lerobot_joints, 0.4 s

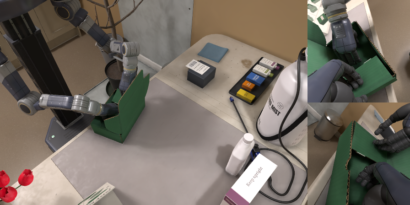R joints -8 34 -19 69 38 -75 -63, 521 46 768, 17 -1 -99, 10 100 1, 47, tips 15 16 124, 21 78 125, 4 78 125, -13 78 121, -27 80 109. L joints 31 41 -39 85 47 -102 -50, 493 185 839, -8 21 -97, -35 91 23, 22, tips 15 -29 124, 21 -66 125, 4 -66 125, -13 -65 122, -28 -68 110. Torso joints 535. Base. Camera 1181 -284 1719, -47 44 -76, 73 68 -6
{"right_j1.pos": -7.9, "right_j2.pos": 33.7, "right_j3.pos": -18.7, "right_j4.pos": 69.2, "right_j5.pos": 38.3, "right_j6.pos": -74.6, "right_j7.pos": -63.0, "right_grip.pos": 49, "right_thumb_x.pos": 15.1, "right_thumb_y.pos": 15.8, "right_thumb_z.pos": 124.5, "right_index_x.pos": 21.1, "right_index_y.pos": 78.3, "right_index_z.pos": 124.9, "right_middle_x.pos": 3.8, "right_middle_y.pos": 77.6, "right_middle_z.pos": 125.1, "right_ring_x.pos": -12.5, "right_ring_y.pos": 78.0, "right_ring_z.pos": 121.5, "right_little_x.pos": -27.5, "right_little_y.pos": 80.0, "right_little_z.pos": 109.0, "left_j1.pos": 31.2, "left_j2.pos": 40.7, "left_j3.pos": -38.6, "left_j4.pos": 85.1, "left_j5.pos": 46.9, "left_j6.pos": -101.6, "left_j7.pos": -49.7, "left_grip.pos": 22, "left_thumb_x.pos": 15.0, "left_thumb_y.pos": -29.3, "left_thumb_z.pos": 124.2, "left_index_x.pos": 20.7, "left_index_y.pos": -66.2, "left_index_z.pos": 125.5, "left_middle_x.pos": 4.0, "left_middle_y.pos": -65.6, "left_middle_z.pos": 125.5, "left_ring_x.pos": -12.8, "left_ring_y.pos": -65.3, "left_ring_z.pos": 121.9, "left_little_x.pos": -27.8, "left_little_y.pos": -67.6, "left_little_z.pos": 109.5, "t1.pos": 535.2, "forward.pos": 0.0, "left.pos": 0.0, "turn_left.pos": 0.0}

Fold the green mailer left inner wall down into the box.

{"right_j1.pos": -8.2, "right_j2.pos": 33.5, "right_j3.pos": -19.1, "right_j4.pos": 67.5, "right_j5.pos": 37.7, "right_j6.pos": -74.1, "right_j7.pos": -63.5, "right_grip.pos": 52, "right_thumb_x.pos": 15.6, "right_thumb_y.pos": 15.5, "right_thumb_z.pos": 124.7, "right_index_x.pos": 23.0, "right_index_y.pos": 82.6, "right_index_z.pos": 125.8, "right_middle_x.pos": 3.7, "right_middle_y.pos": 77.6, "right_middle_z.pos": 125.1, "right_ring_x.pos": -12.6, "right_ring_y.pos": 77.9, "right_ring_z.pos": 121.5, "right_little_x.pos": -27.5, "right_little_y.pos": 79.8, "right_little_z.pos": 109.0, "left_j1.pos": 37.1, "left_j2.pos": 31.9, "left_j3.pos": -36.8, "left_j4.pos": 87.3, "left_j5.pos": 49.4, "left_j6.pos": -92.2, "left_j7.pos": -63.3, "left_grip.pos": 24, "left_thumb_x.pos": 14.6, "left_thumb_y.pos": -28.8, "left_thumb_z.pos": 124.4, "left_index_x.pos": 20.9, "left_index_y.pos": -65.8, "left_index_z.pos": 126.5, "left_middle_x.pos": 3.9, "left_middle_y.pos": -67.2, "left_middle_z.pos": 126.7, "left_ring_x.pos": -12.8, "left_ring_y.pos": -65.7, "left_ring_z.pos": 121.8, "left_little_x.pos": -27.8, "left_little_y.pos": -67.5, "left_little_z.pos": 109.5, "t1.pos": 534.2, "forward.pos": 0.1, "left.pos": 0.0, "turn_left.pos": 0.0}
